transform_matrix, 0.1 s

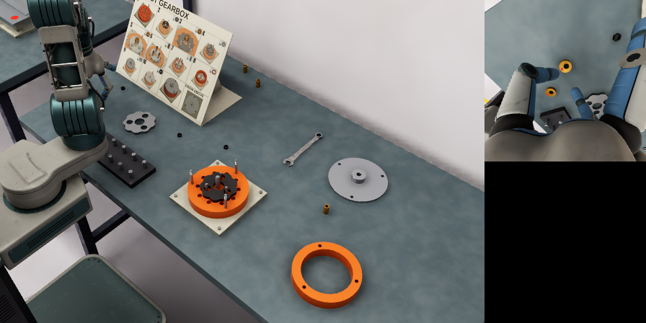R 410 211 927, 0 0 -100, 37 -93 0, 37, tips 0 -28 157, 124 0 138, 0 28 157, -124 0 139. Base. Camera -260 -983 1966, 52 45 -72, 66 -75 0
matrix: 0.930 0.366 0.003 0.410 0.366 -0.930 -0.001 0.211 0.003 0.002 -1.000 0.927; gripper: 0.037; thumb: 0.000 -0.028 0.157; index: 0.124 0.000 0.138; middle: 0.000 0.028 0.157; ring: -0.124 0.000 0.139
base: 0.000 0.000 0.000

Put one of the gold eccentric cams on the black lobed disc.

matrix: 0.964 0.265 0.003 0.414 0.265 -0.964 -0.002 0.219 0.003 0.002 -1.000 0.915; thumb: 0.000 -0.028 0.158; middle: 0.000 0.029 0.158; ring: -0.124 0.000 0.138
